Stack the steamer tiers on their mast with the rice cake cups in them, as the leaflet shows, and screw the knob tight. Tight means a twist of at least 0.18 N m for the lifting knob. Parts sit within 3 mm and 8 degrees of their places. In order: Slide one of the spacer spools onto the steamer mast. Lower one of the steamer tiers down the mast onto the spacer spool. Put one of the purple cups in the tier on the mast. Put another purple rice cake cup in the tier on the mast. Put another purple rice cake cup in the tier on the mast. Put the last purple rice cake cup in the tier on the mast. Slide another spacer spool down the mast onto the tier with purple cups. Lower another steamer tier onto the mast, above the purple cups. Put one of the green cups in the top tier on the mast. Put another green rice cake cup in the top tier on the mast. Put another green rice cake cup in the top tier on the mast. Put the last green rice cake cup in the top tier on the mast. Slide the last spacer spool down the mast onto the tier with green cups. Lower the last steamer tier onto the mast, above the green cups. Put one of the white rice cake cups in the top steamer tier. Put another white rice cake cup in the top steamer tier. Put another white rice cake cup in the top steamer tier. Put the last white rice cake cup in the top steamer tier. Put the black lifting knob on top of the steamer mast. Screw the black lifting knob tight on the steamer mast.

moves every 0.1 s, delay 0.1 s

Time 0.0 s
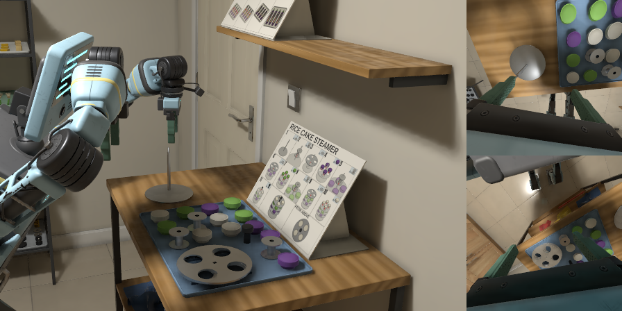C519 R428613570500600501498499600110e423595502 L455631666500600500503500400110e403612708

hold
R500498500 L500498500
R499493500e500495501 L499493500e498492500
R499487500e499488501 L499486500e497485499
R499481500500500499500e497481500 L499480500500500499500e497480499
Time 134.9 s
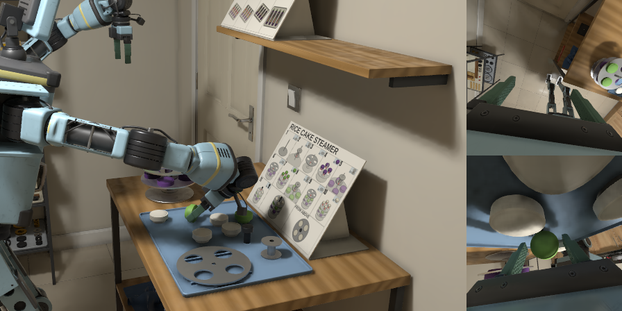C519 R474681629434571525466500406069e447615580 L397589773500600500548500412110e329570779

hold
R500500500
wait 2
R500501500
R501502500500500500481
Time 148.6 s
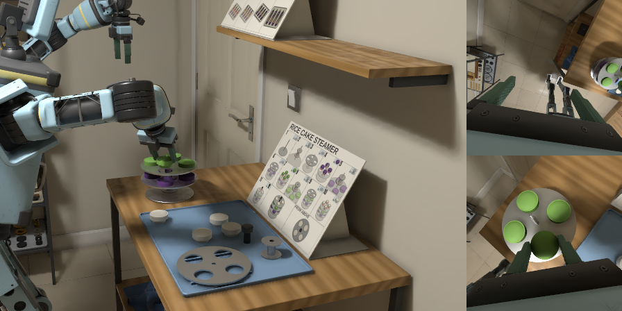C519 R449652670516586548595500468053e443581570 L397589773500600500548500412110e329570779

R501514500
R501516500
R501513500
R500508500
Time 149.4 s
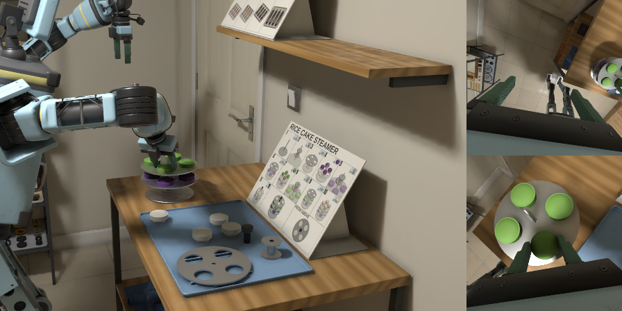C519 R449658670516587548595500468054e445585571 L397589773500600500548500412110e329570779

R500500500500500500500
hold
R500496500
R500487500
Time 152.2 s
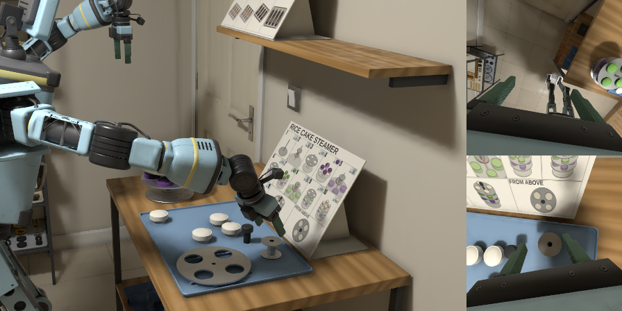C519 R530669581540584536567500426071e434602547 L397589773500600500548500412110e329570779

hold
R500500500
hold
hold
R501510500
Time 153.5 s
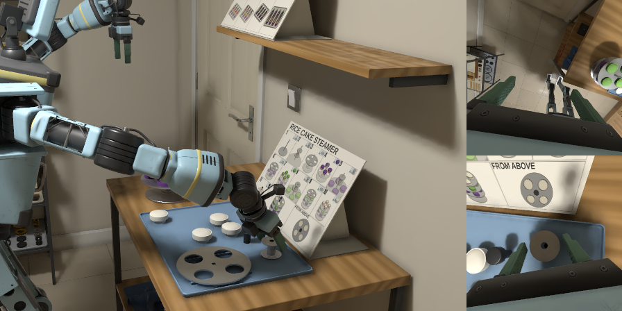C519 R531679581541584536566500425071e437606550 L397589773500600500548500412110e329570779

hold
hold
R500499500
R500492500
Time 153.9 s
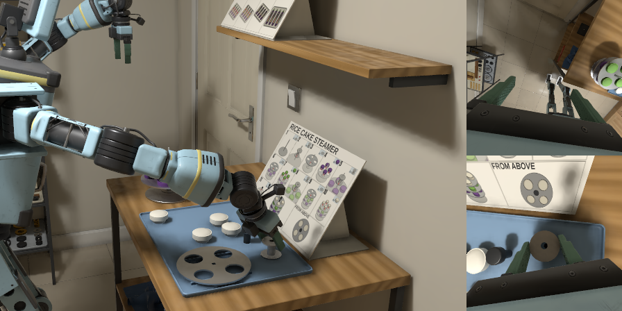C519 R531679581541584536566500425055e437606550 L397589773500600500548500412110e329570779

R500483499500500500494
R500474499
R499470500
R499474501
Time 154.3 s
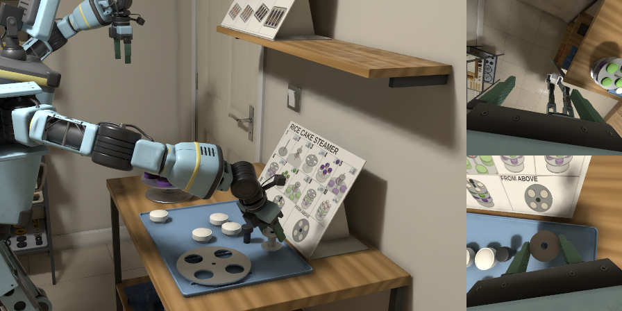C519 R531671581541584536566500425055e436603549 L397589773500600500548500412110e329570779

R500482500
R500491500
hold
hold
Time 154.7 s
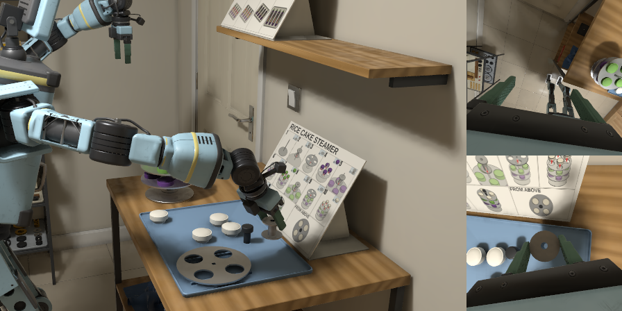C519 R531664581540584536566500425055e434600547 L397590773500600500548500412110e329570779

hold
R496493506
R491487513
R483484522
R476486530
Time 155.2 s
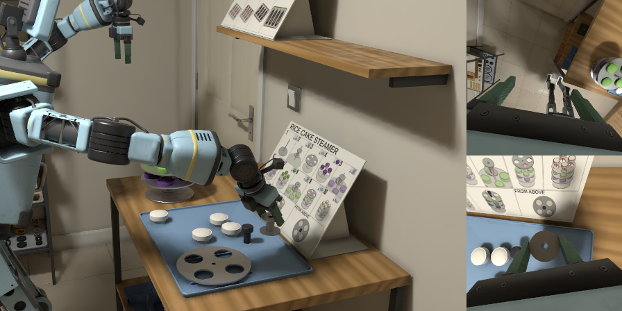C519 R528660585541584536566500425055e432598544 L397589773500600500548500412110e329570779

R471486538
R469487541e492490492
R468488542499500501500
R468487543
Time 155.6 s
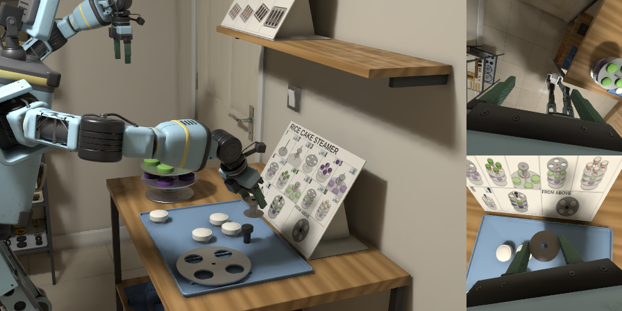C519 R517655599541584536566500425055e429595540 L397589773500600500548500412110e329570779

R467488542
R468487542
R468488542
R468487543e508488512
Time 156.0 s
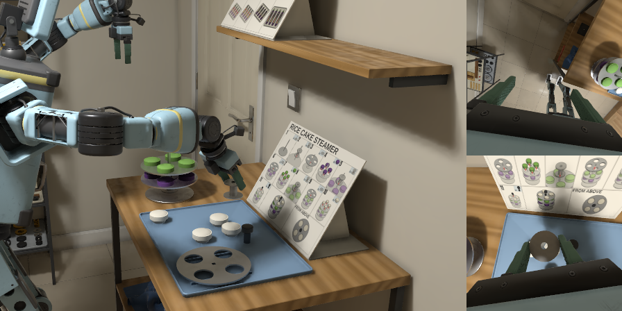C519 R501649619540584536566500425055e430592542 L397589773500600500548500412110e329570779

R468487543e510486516
R468488542500500500500e510485517
R468489542
R467489542
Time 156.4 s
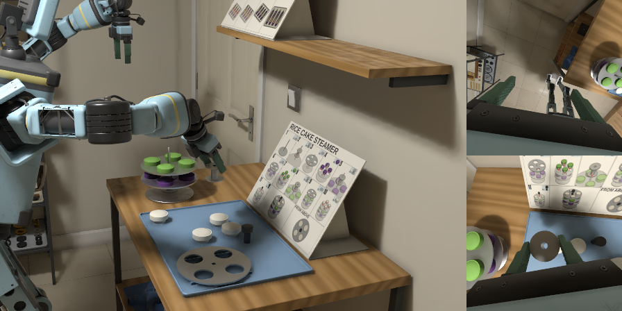C519 R489644636540584536566500425055e433587547 L397589773500600500548500412110e329570779

R468489542500500500500
R468488543e513483532
R468489543e512481536
R468489543e510480538
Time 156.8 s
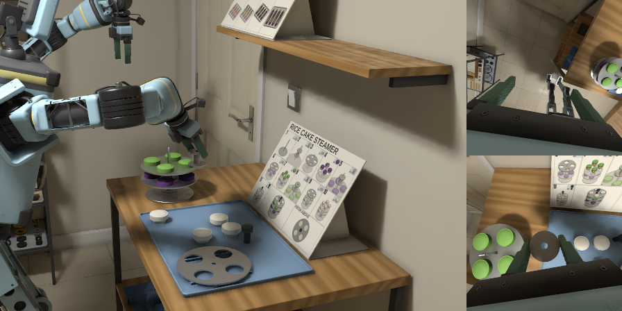C519 R473639656540584536566500425055e440579563 L397590773500600500548500412110e329570779

R468488543
R468489542
R470492538500500500500
R474494534e502488537
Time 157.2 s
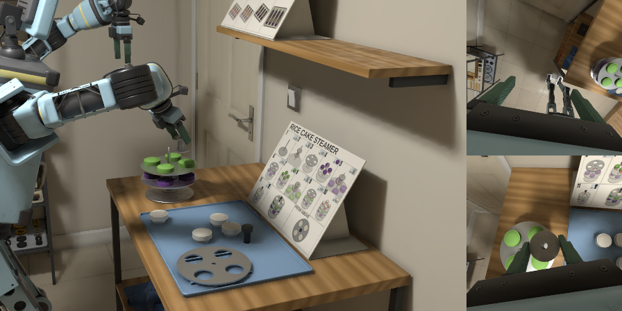C519 R459634675540584536566500425055e443572581 L397590773500600500548500412110e329569779

R482499525e500490529
R489504515e501498518
R495504507
hold
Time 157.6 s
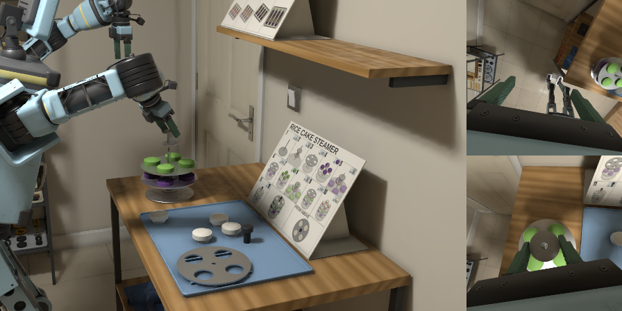C519 R452634684540584536566500425055e443570590 L397590773500600500548500412110e329570779

hold
hold
hold
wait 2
R498504500
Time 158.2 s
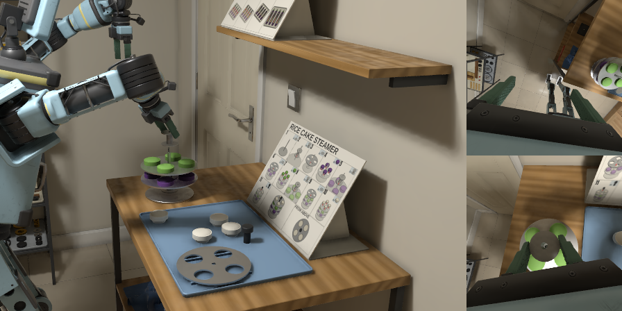C519 R452635684540584536566500425055e444570590 L397589773500600500548500412110e329570779

R496509501
R497512502
R499511501
R500510500
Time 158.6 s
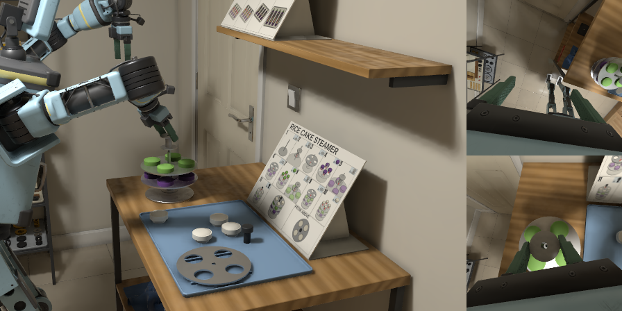C519 R451639685540584536566500425055e444572592 L397589773500600500548500412110e329570779

R500509500
R500506500500500499500
hold
hold
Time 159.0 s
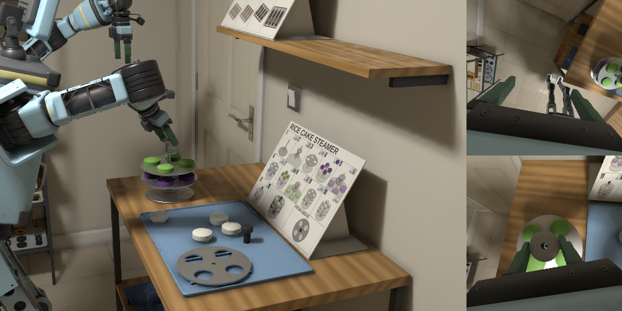C519 R451642685541584536566500425055e445574593 L397589773500600500548500412110e329570779

hold
R500507500
R500515500
R500519500e503508503
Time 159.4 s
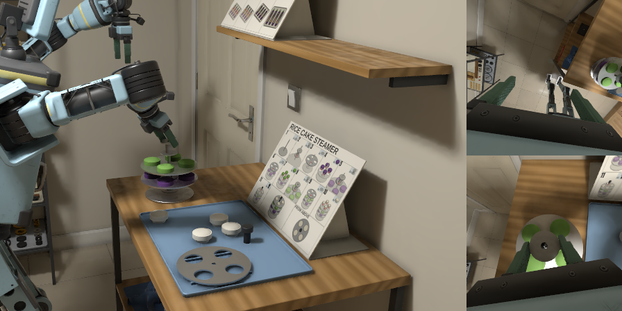C519 R451644685541584536566500425055e445574593 L397589773500600500548500412110e329570779

R501518500e502507504
R500515500e502507503
R500511500e502505501
R500506500
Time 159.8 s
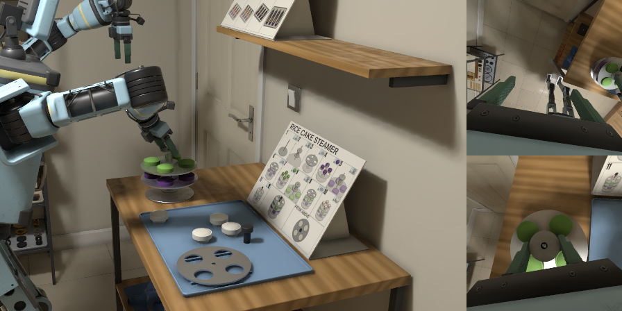C519 R451652685541584536566500425055e447579595 L397590773500600500548500412110e329570779

hold
hold
hold
R500500500500500500516
